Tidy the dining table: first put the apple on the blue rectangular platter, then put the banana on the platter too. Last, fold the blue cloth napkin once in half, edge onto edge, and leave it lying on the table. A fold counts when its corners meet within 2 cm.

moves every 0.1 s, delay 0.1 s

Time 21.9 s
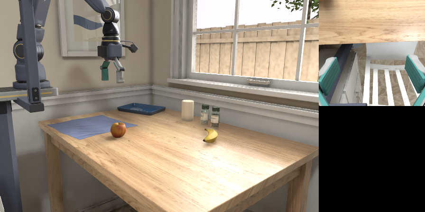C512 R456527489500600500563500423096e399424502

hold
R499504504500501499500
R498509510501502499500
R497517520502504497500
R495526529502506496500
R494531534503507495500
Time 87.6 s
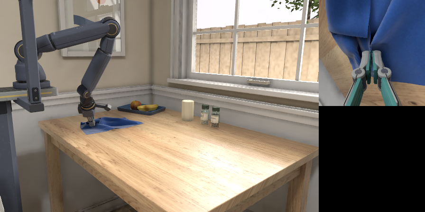C512 R414588571495579561506561421002e449476526

hold
hold
hold
R502494498498500501500
R504487495495499503500
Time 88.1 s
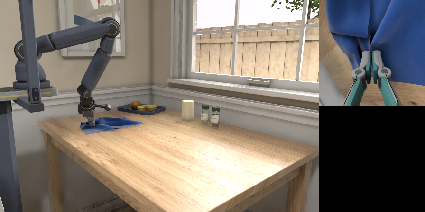C512 R414588571495579561506561421001e449476526

R505482494493499504500
R505480493492499504500
R504482493493498503500
R504486494495499503500
R503493497497500502500
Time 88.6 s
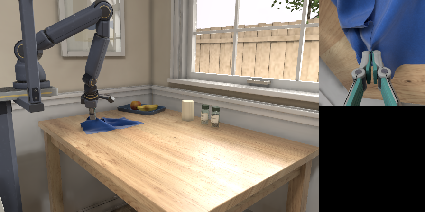C512 R417578567489586550505551414001e443461521

hold
R500500500
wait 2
R501501499498499499500
R502503497495499499500
R503505495491500498500
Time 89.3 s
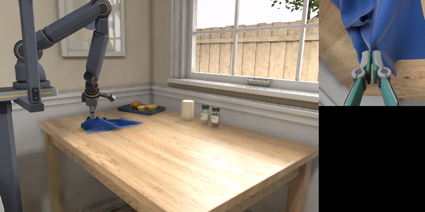C512 R417577566488587548505548413001e441458520

R504507494488500497500
R506508493485500496500
R505509493484500496500
R505511493484500496500
R505513494485500496500
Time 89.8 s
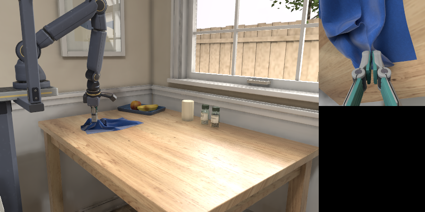C512 R419581563493596526507527404001e433453536

R503513495486500496500
R502512496487500496500
R502509497490500497500
R502505498494500498500
R501502499
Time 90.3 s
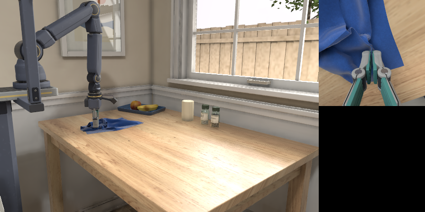C512 R421588560499600503508503400001e421456556

hold
hold
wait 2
R500500500499500500526
hold
hold
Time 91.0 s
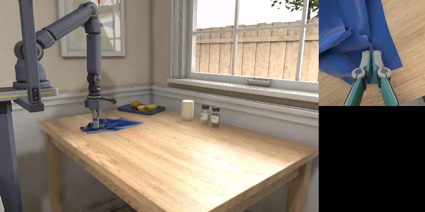C512 R421588560500600500508500400001e419457558

hold
hold
hold
hold
hold
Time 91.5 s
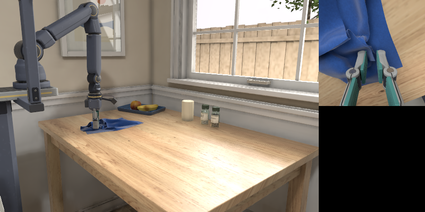C512 R422588560500600500508500400019e419457558

hold
hold
R500498500
R499492500
R498486499
R498481499
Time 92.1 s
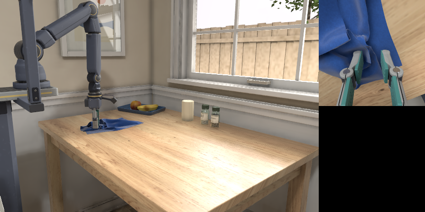C512 R421587560500600500508500400028e418455557

R499480499
R499483499
R499488499
hold
R500499500
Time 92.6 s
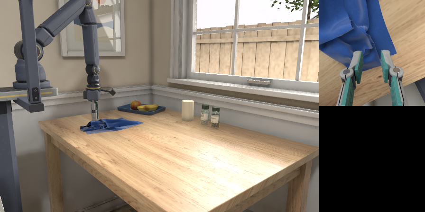C512 R421577560500600500508500400028e414447552

hold
hold
R499501497500503500500
R498502494500507500500
R496504490500512500500
R494505486500515500500
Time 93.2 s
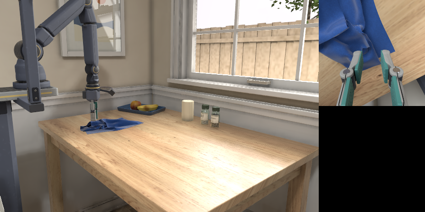C512 R420578558500600500501500400028e415447552

R494505484500517499500
R494505484500518500500
R494506485500518500500
R494507486500516500500
R495510488500512500500
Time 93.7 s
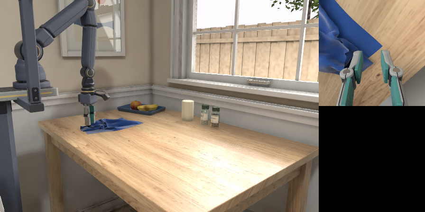C512 R417581549500600500468500405028e418449551

R497514492500508500500
R498518496500504500500
R499519499
R500516500
R500511500
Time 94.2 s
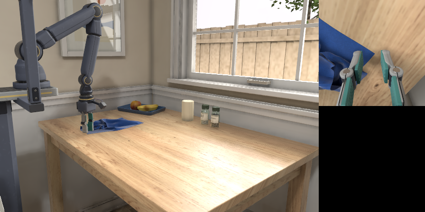C512 R415590546500600500459500409028e425458554

R500505500
hold
hold
hold
R500502500
R500503500
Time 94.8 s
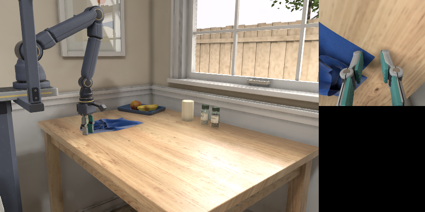C512 R415591546500600500459500409028e426461555

hold
hold
R500503499499500500472
hold
hold
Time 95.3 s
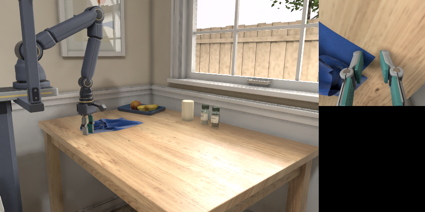C512 R415591547501600501459501409028e426461555

hold
hold
hold
hold
hold
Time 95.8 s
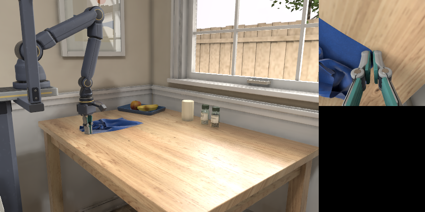C512 R415592547501600501459501409002e426461555

hold
hold
hold
hold
R501498496500497501500
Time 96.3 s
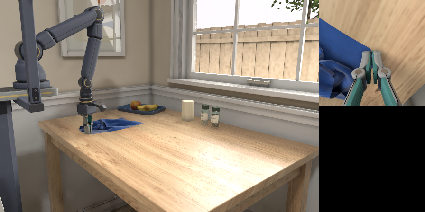C512 R415592547501600500459501409001e426461555

R504495491500494501500
R508494487500492500500
R512495483499490500500
R515498481499488500500
R516500480500487500500
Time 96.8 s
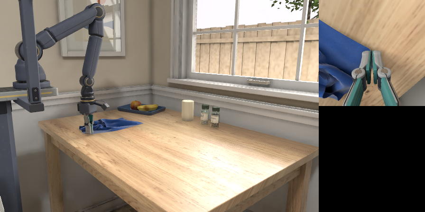C512 R419589541500600500470500405001e429459550

R516500482500488500500
R516500483499489500500
R516501485499489500500
R516501486500490500500
R514501488500491500500
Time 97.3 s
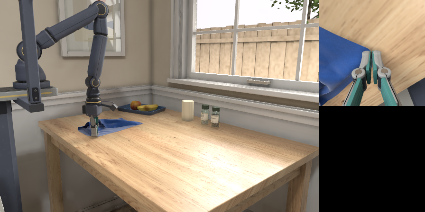C512 R428590531500600500492500400001e435459540

R511501491500493500500
R506500495
hold
R500500500
hold
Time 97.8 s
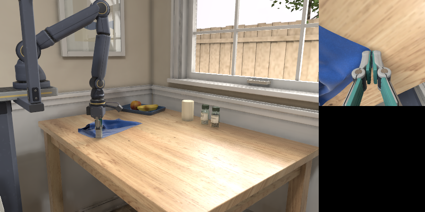C512 R432590527499600500502500400001e437459535

R500500500500500500520
hold
hold
hold
hold
hold
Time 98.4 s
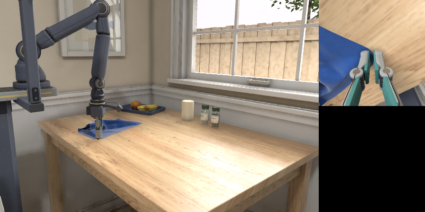C512 R432590527499600500502500400009e437459535

hold
hold
R500499500
R500492500500499500500
R499483501500498500500
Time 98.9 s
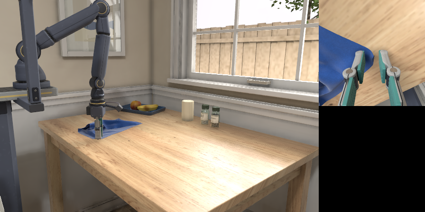C512 R432589527499600500502500400022e437459535

R498477504500497500500
R496475509500496500503
R491481521500495500500
R485490533500494500504
R482496539500494500500
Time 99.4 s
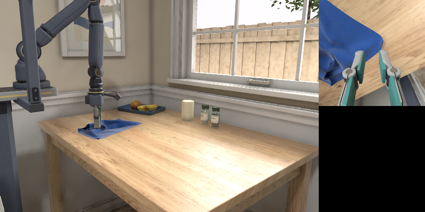C512 R429578534500600500510500400024e428447534

R483499538500495500500
R487500530500497500500
R491501519501498500500
R495501509
R499500503
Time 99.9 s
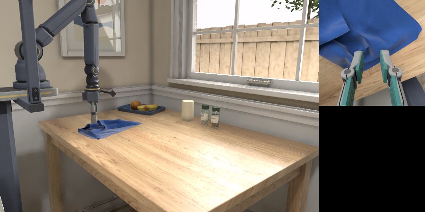C512 R422578550500600500517500401026e418446548

hold
R500500500
R500500500500499500500
R499500500500497500500
R498500501500494500500
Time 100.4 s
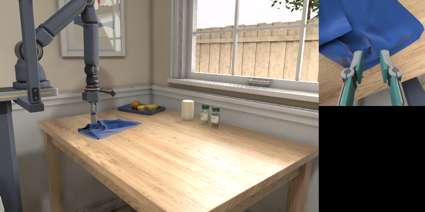C512 R422578550500600500518500402026e418446548

R496500503500490500500
R495499504500486500500
R494499505500484500500
R494499505500483500500
R494499505500483500500
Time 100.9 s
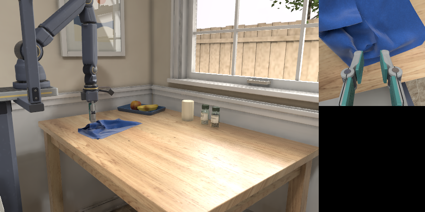C512 R419577552500600500540500408026e416446550

R494500505500483500500
R494500505500483500500
R495500504500483500503
R495500504500484500500
R496501504500485500500
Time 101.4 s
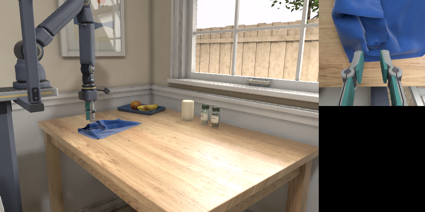C512 R416577555500600500568500426026e413446553

R496502503500488500500
R497504502500492500500
R498508502
R499512501
R499513500e499514515
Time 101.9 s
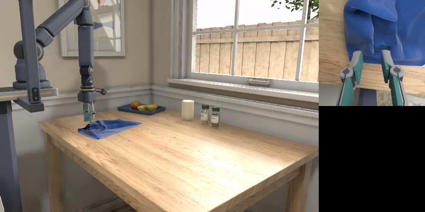C512 R415580556500600500579500438029e411448556

R500512500
R500507500
hold
hold
R500500500500500500471
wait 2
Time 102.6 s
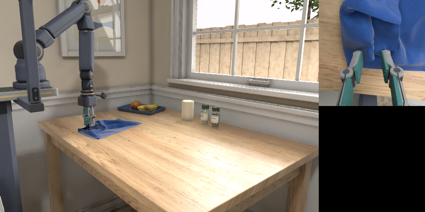C512 R415584556500600500578500438029e411453561

hold
hold
hold
hold
hold
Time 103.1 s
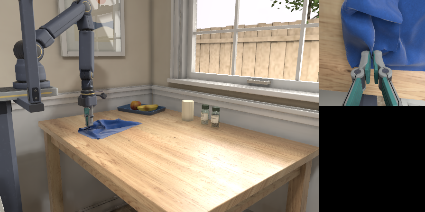C512 R415584556500600500578500438002e411453561

hold
hold
hold
hold
hold
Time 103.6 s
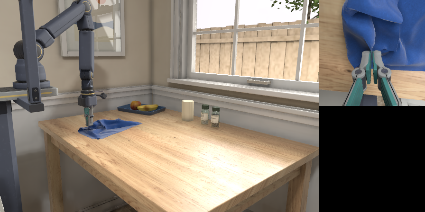C512 R415584556500600500578500438002e411453561

hold
R500494498
R499487496
R499485493
R500488489
R501492486
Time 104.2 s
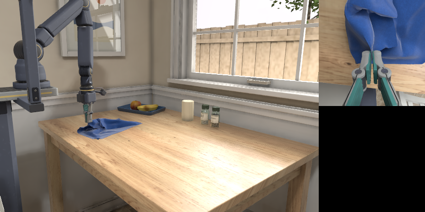C512 R414579554500600500578500438002e410448557

R502496484
R503498483
R503499486
R501500492
hold
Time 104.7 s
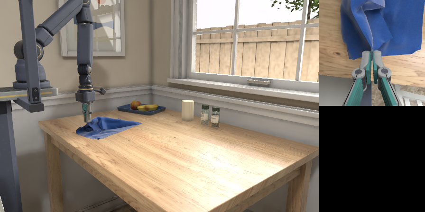C512 R415577546500600500578500438002e412446553

hold
hold
hold
R500500499498500498500
R500500498496501496500
R500500497493502493500
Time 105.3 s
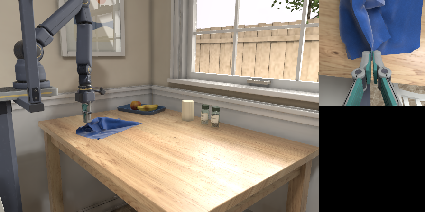C512 R415577545502600498578497438002e411446555

R501500496491502491500
R501501496490502489500
R500501497489503488500
R500501497489503488500
R500501496489503488500
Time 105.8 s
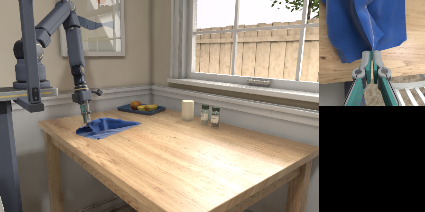C512 R416578543520596480572472437002e390451569

R500504495488503488500
R500507495488503489500
R500509495489503490500
R500509495490502491500
R500507497493501493500
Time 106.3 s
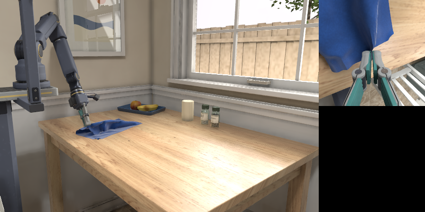C512 R416581541536584459560445442002e367465580

R500504498496501495500
R500502499498501498500
hold
hold
hold
